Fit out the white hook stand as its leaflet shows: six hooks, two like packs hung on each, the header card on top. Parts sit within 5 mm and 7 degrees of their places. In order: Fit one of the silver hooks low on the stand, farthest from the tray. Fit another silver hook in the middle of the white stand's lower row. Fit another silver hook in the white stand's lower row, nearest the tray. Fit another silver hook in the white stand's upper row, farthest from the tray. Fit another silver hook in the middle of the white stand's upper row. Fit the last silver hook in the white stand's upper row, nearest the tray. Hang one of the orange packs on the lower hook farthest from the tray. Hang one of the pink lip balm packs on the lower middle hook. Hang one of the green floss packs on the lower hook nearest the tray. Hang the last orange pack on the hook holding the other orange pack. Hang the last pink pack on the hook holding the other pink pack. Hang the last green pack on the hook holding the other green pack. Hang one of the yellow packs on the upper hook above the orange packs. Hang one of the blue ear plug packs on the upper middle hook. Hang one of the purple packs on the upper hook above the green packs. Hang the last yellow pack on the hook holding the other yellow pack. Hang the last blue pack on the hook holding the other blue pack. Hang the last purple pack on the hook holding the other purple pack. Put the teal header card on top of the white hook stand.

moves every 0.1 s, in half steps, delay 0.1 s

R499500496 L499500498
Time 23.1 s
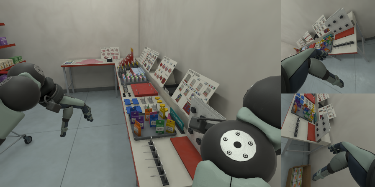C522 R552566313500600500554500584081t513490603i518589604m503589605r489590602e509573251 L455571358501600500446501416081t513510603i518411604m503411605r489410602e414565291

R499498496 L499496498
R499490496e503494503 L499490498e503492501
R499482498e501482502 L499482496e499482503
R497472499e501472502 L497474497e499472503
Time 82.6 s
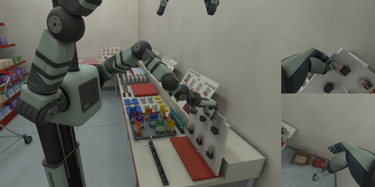C522 R527494344500600500596500472081t513490603i518589604m503589605r489590602e454500368 L586596414538592507409539486000t512467605i520454605m505455606r491464547e505527449

hold
hold
hold
L502502501502500501500
L504506500502500504500
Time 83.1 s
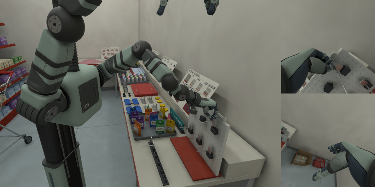C522 R527493344500600500596500472081t513490603i518589604m503589605r489590602e454500368 L586596414538592507409539486000t512467605i520454605m505455606r491464547e505527448

L503506502
L501502503
L498502503
L499506502
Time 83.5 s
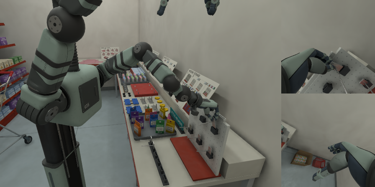C522 R527494344500600500596500472081t513490603i518589604m503589605r489590602e454500368 L587598414537593508408537486000t512467605i520454605m505455606r491464547e505528448

L501506503m499509495
L501506503
L499506502
L499506502
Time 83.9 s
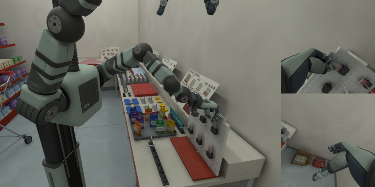C522 R527493344500600500596500472081t513490603i518589604m503589605r489590602e454500368 L588600414537593508408537486000t512467605i520454605m504455605r491464547e506530448

L499506502
L499504502
L499502502
hold
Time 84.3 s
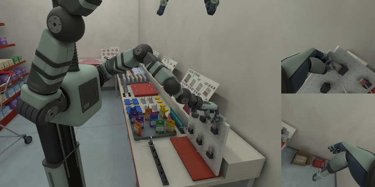C522 R527493344500600500596500472081t513490603i518589604m503589605r489590602e454500368 L588601414537593508408538486000t512467605i519455605m504455605r491464547e506530448

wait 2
Lt500493498i500503499m500504498
Lt501500500i500501500m500501500
Lt500501500i500499500m500499500
hold
Lt500501500i500499500m500499500
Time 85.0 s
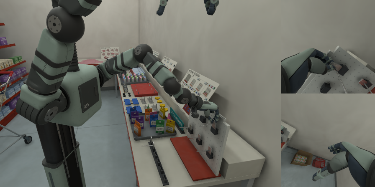C522 R527494344500600500596500472081t513490603i518589604m503589605r489590602e454500368 L588601414537593508408538486002t512468605i520454605m504454606r491464547e506530448

Li500498500m500499500
Lt500503500i500497500m500497500
Lt500504500
Li499500500m500499500
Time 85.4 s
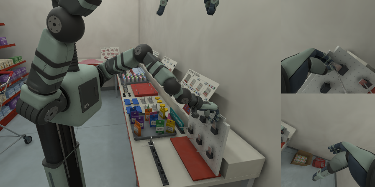C522 R527494344500600500596500472081t513490603i518589604m503589605r489590602e454500368 L588601414537593508408537486005t512469604i520451605m504452606r491464547e506530448

Lt500504500i500501500
hold
hold
L498500503500500493500t500503501
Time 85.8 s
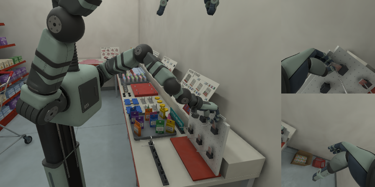C522 R527494344500600500596500472081t513490603i518589604m503589605r489590602e454500368 L588601414537593508408537486006t512470604i520452605m504452606r491464547e506530448

L498496503502498480500
L498494503504498472500
L501494503505498468500t499502501
L501494503503498467500
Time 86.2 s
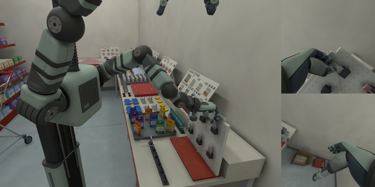C522 R527494344500600500596500472081t513490603i518589604m503589605r489590602e454500368 L589600414552585510416553486009t512473605i520452605m504452606r491464547e505532444

L501494503503498467500t499500500
L502496504503498471500t499499500
L503496502503498479500t500498500m500499500
L495492501
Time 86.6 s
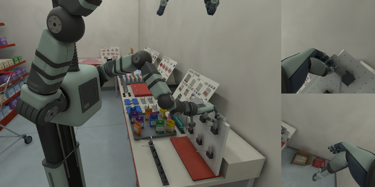C522 R527494343500600500596500472081t513490603i518589604m503589605r489590602e454500368 L590598414568572513429569487008t511472605i520452605m504453605r491464547e505538438

L479484500499498506500
L459488504496500519500r500501503e496462523
L441500514495500525500t501499500r500502505e498454536
L429522531495500529500i500499500m501500500r500502506
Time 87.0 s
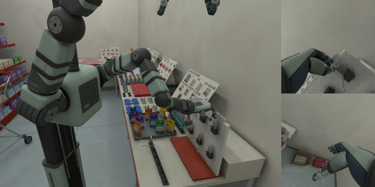C522 R527494343500600500596500472081t513490603i518589604m503589605r489590602e454500368 L582598415560579511422561485008t512471605i520452605m504451606r491465550e503531442

L427546543496500528500t501499499r500501505
L427560550495500525500
L429564551496500523500r500500502
L428564549497500521500e508500518
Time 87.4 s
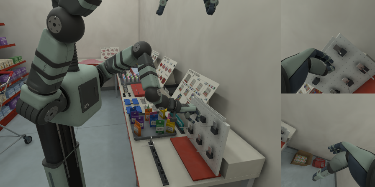C522 R527494344500600500596500472081t513490603i518589604m503589605r489590602e454500368 L566610425544589508412545484007t512470604i520451605m505451606r491466555e505527450

L425566547497500521500e502502504
L424566548496500519500
L425568547497500517500
L426570545497500517500
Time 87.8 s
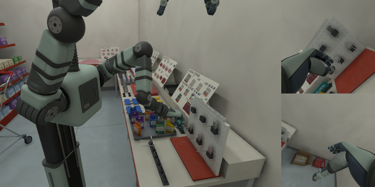C522 R527493344500600500596500472081t513490603i518589604m503589605r489590602e454500368 L550624434532595506407532483007t512470604i520451605m505451606r491466555e507529451

L426572545497500517500
L427572543498500515500
L428570542498500515500
L429570540497500512500e510556471
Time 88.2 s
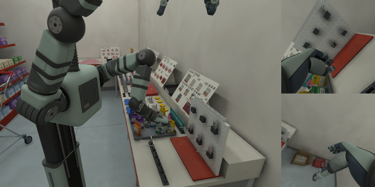C522 R527494344500600500596500472081t513490603i518589604m503589605r489590602e454500367 L535640443520598504404521483007t512470604i520451605m505451606r491466555e510539448

L434568538497500512500e498560460
L450560527499500509500e501558470
L471550514500500504500e505554487
L487536506e506540497
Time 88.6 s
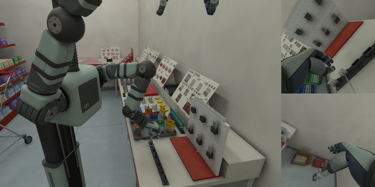C522 R527493344500600500596500472081t513490603i518589604m503589605r489590602e454500368 L524654449514599503403514483007t512470604i520451605m505451606r491466555e510552441

L495516504e503516499
Le502500501
L497498501500500500500
hold
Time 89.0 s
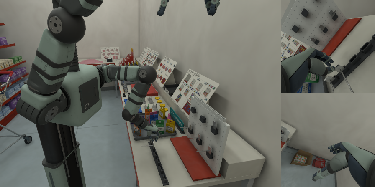C522 R527493344500600500596500472081t513490603i518589604m503589605r489590602e454500368 L524656449514599503403514483007t512470604i520451605m505451606r491466555e511554441

hold
hold
hold
hold
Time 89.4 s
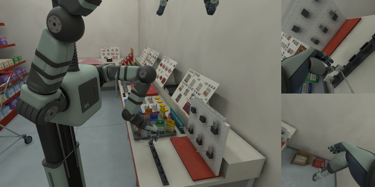C522 R527494344500600500596500472081t513490603i518589604m503589605r489590602e454500368 L524656449514599503402514483007t512470604i520451605m505451606r491466555e511554441

hold
L497498501
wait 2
L497512501500498500500t500502500i500498500m500498500
L497526501t500504500i500496500m500496500
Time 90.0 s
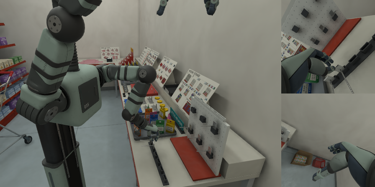C522 R527494344500600500596500472081t513490603i518589604m503589605r489590602e454500368 L524657449514599503403514482008t512471604i520450605m505451606r491466555e511555441

L497530501500498500500
L497526501
L497516501
hold
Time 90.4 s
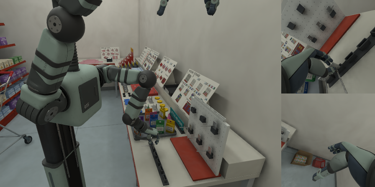C522 R527494344500600500596500472081t513490603i518589604m503589605r489590602e454500368 L524662449514599503403514481015t512474604i520447605m505447606r491466555e511560440

hold
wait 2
Lt500499501i500502500m500503500
Lt500496501i500505500m500506500
Li500505500
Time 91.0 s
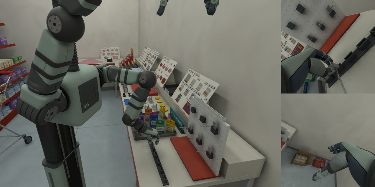C522 R527494344500600500596500472081t513490603i518589604m503589605r489590602e454500368 L524662449514599503403514481011t512473605i520449605m505450606r491466555e511560440

Lt500494500i500505500m500506500
Lt500493500i500505500m500506500
Lt500496500i500505500
Lt500496499i500503500m500502499
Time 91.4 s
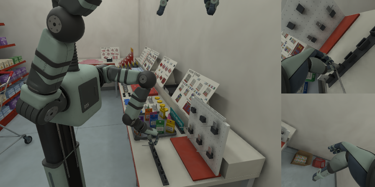C522 R527494344500600500596500472081t513490603i518589604m503589605r489590602e454500368 L524662449514599503403514481002t512469606i520454606m506455607r491466555e511560440

Lt501491496i499502498m499504497
L499500502t501485494i499504497m499506496r500500498
Lt502483493i498505497m499508495
Lr500500497
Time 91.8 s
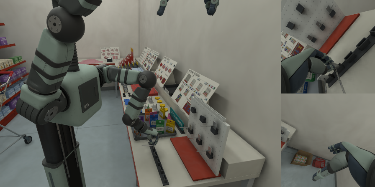C522 R527494344500600500596500472081t513490603i518589604m503589605r489590602e454500368 L524662449514599503403514481000t512467605i519455605m505455605r491466553e511560440

L499494502t502485494m500508496
L499476502r500500498
L501454503
L506434501r500500498
L512422500
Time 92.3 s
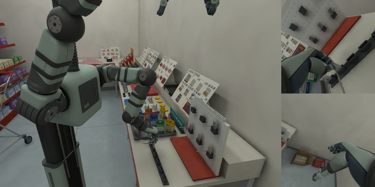C522 R527494344500600500596500472081t513490603i518589604m503589605r489590602e454500368 L525656449514599503403514482000t513467604i519454605m506455606r491466551e510551441

L528416495500500496500t501486495i499506498r500499498
L543414490501502494500
L555416485502502492500
L563418483502502489500r500499498
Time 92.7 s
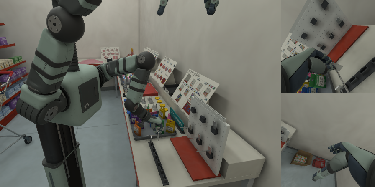C522 R527494344500600500596500472081t513490603i518589604m503589605r489590602e454500368 L532638448517599503403517482000t513467605i519454605m506456605r491466549e508531450

L564420481503502488500e483438550
L564418481503502488500
L564418481502502489500
L564418481502502489500
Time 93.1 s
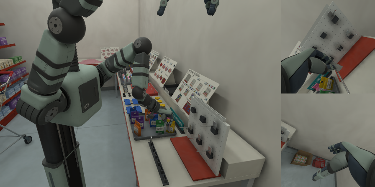C522 R527494344500600500596500472081t513490603i518589604m503589605r489590602e455500367 L547620444525597505405526484000t513467605i519454605m506456605r491465547e503519460

L561420482502502489500
L564420481501502487500
L566428485502502489500
L573438489502500489500
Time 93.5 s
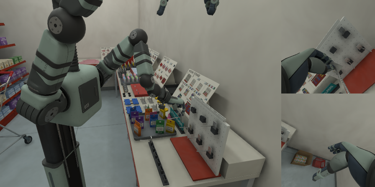C522 R527493344500600500596500472081t513490603i518589604m503589605r489590602e454500367 L561603440533594505407533485000t513467605i519454605m506456605r491465547e499513465

L576458495501500491500
L575478502
L562494505
L543500506499500497500
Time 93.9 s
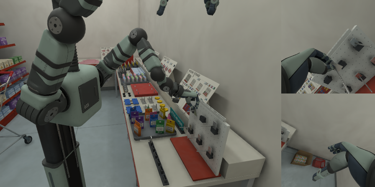C522 R527494344500600500596500472081t513490603i518589604m503589605r489590602e454500367 L577596439537593506408537485000t513467605i519454605m506456605r491465547e502515467

L520502505
Lt500486495i500506498r500499500
hold
hold
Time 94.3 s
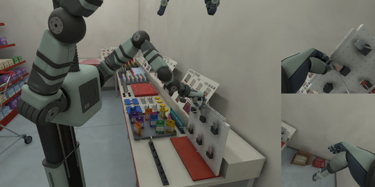C522 R527493344500600500596500472081t513490603i518589604m503589605r489590602e454500367 L582596440538592506409538485000t513467605i520454605m506456605r491464547e503516467

hold
hold
L502502501502504501500
L503506502502506501500
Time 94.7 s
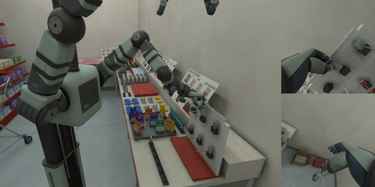C522 R527494344500600500596500472081t513490603i518589604m503589605r489590602e454500367 L582596440538592506409538486000t513467605i520455605m506456605r491464547e503516467

L502506501
L499504502500502500500
L499502502
L499504502
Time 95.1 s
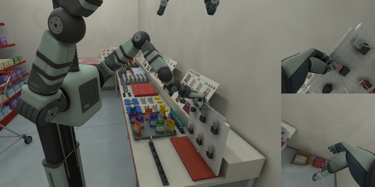C522 R527494344500600500596500472081t513490603i518589604m503589605r489590602e454500367 L583598440537593506408538489000t513467605i520455605m506456605r491464547e504517468

L500506500
L500508500
L499506502
L499506502
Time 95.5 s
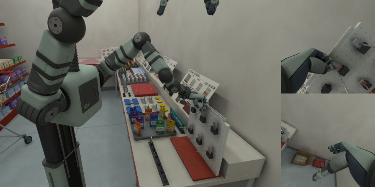C522 R527493344500600500596500472081t513490603i518589604m503589605r489590602e454500367 L583600440537593506408538489000t513467605i520455605m506456605r491464547e504518467

L499506502
L500504500
hold
hold
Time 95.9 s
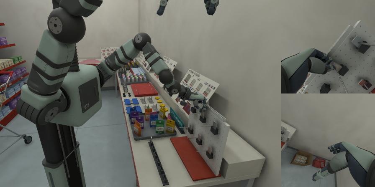C522 R527493344500600500596500472081t513490603i518589604m503589605r489590602e454500367 L584601440537593506408538489000t513467605i520455605m506456605r491464547e505519467

hold
Lt500489496i499503499m499506497
Lt500496499i500501500m499502499
L497502501t500501500i500499500m500499500
